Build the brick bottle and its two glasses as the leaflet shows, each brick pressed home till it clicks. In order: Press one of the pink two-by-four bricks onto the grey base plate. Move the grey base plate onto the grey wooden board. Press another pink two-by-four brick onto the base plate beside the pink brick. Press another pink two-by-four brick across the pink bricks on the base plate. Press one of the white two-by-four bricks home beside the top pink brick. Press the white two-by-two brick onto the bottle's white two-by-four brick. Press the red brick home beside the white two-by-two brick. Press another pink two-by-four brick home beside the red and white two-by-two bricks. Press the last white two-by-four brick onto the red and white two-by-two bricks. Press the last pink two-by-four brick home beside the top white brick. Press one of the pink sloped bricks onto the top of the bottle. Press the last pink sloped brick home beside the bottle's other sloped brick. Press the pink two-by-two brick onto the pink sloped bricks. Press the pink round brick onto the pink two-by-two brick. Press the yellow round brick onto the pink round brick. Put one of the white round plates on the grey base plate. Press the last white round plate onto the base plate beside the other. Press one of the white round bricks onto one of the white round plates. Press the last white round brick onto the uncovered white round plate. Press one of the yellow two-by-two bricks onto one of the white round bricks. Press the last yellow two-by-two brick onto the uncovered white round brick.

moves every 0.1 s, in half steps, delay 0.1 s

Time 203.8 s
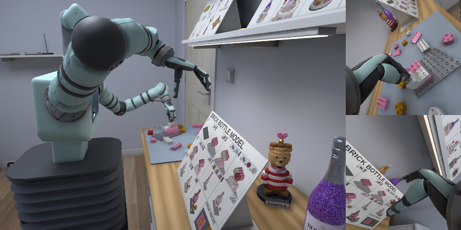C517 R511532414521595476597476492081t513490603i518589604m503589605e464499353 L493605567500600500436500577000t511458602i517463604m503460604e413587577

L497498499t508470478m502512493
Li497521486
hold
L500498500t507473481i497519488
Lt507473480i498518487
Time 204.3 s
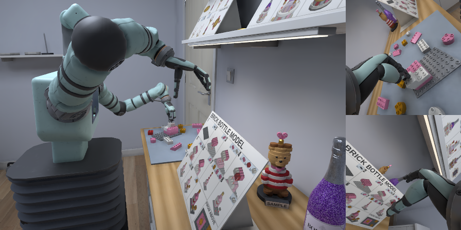C517 R510532414521595476597476492081t513490603i518589604m503589605e464499353 L493605567500600500436500577000t511455600i517465602m503460604e413587577

L497492499t506475482i498517489m501510493
L493474498502496499500t504490493i499504497m500499498
L484462497502488499500t501518503i501480504m499482501
L471468496500478500500t502532505i502472504m499477502
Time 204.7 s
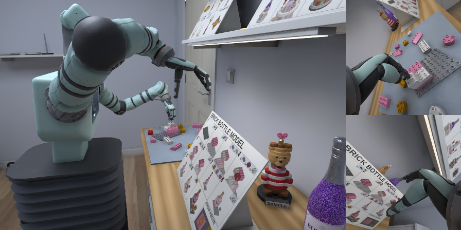C517 R511532414521595476597476493081t513490603i518589604m503589605e464499353 L491601567500600501433499574000t511455599i516465602m503456604e412585579

L460478495498470501500t502534506i501469504m500478502
L455486493500468500500m501485501e449514499
L453492494500468500500t501512500i500489499
L453496494498468501500
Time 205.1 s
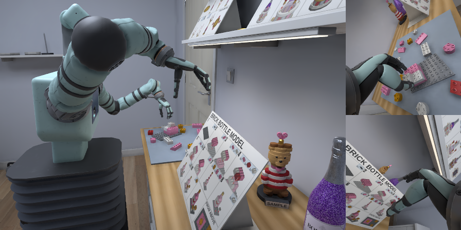C517 R510532414521595476597476492081t513490603i518589604m503589605e464499353 L482598566500600501417500556041t513487605i518434605m503434606e400587579

L453498494498468501500i500498500
L452500492500468500500
L452502492500470500500
L453506494500470500500e448514480
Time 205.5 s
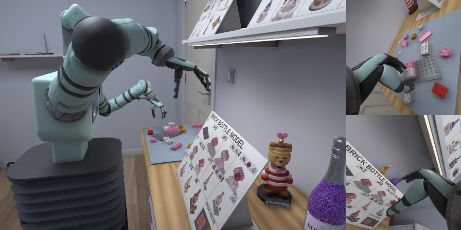C517 R510532414521595476597476492081t513490603i518589604m503589605e464499353 L473598565500600500407500537044t513489604i518432605m503433606e390588578

L456512495500468500500
L462518495498468501500
L468526494499468503500
L477538495501470502500e472532459
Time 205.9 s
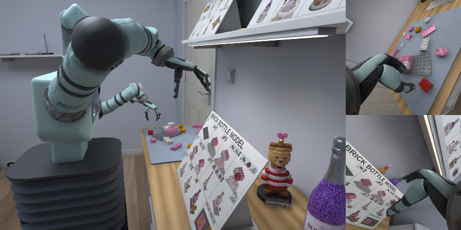C517 R510532414521595476597476492081t513490603i518589604m503589605e464499353 L465602564500600500401500513044t513489604i518432605m503433606e378591573

L487544498500476500500
L495542498500486500500
L497532497
L497516499
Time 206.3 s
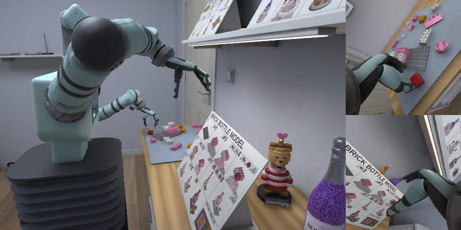C517 R511532414521595476597476492081t513490603i518589604m503589605e464499353 L462612564500600499400500498044t513489604i518432605m503433606e373599563

hold
hold
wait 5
L499500498
L499510496
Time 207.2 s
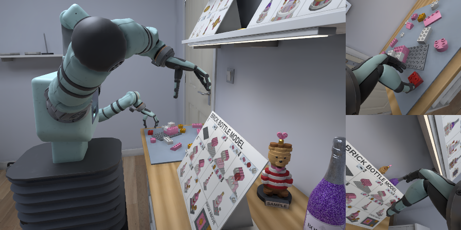C517 R510532414521595476597476492081t513490603i518589604m503589605e464499353 L462613564500600500400500499044t513489604i518432605m503433606e373599563

L497520497
L497528497502502499500e495516474
L499530496
L499524496500502500500
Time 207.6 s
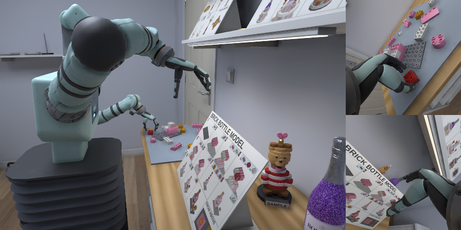C517 R510532414521595476597476493081t513490603i518589604m503589605e464499353 L462619563500600500400500499044t513489604i518432605m503433606e371602558

L499516498
hold
L499500498
hold
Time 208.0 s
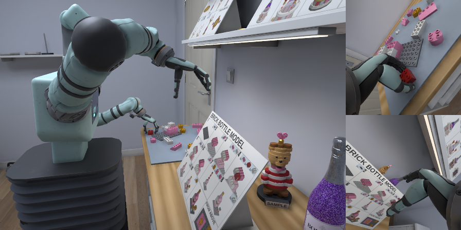C517 R510532414521595476597476492081t513490603i518589604m503589605e464499353 L462622563500600500400500500044t513489604i518432605m503433606e371602557

hold
Lt500497500i500503500m500503500
Lt500494500i500505500m500506500
Li500505500
Lt500495500i500505500m500506500
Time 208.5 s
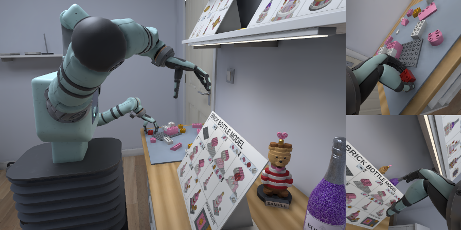C517 R510532414521595476597476492081t513490603i518589604m503589605e464499353 L462622563500600500400500500035t513485604i518436605m503438606e371603557

Lt500496500i500505500
Lt499500500i500501500m500501500
Lt501487497i500509498m500505498
Lt502475492i499516495m501509496
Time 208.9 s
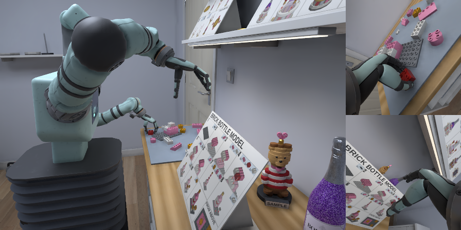C517 R510532414521595476597476492081t513490603i518589604m503589605e464499353 L462622563500600500400500500029t513482604i518441605m503441605e371602557

Lt503473491i499517495m501510497
Lt502476492
Lt502479494i500514496m500509498
Lt501483495i500511497m500507498
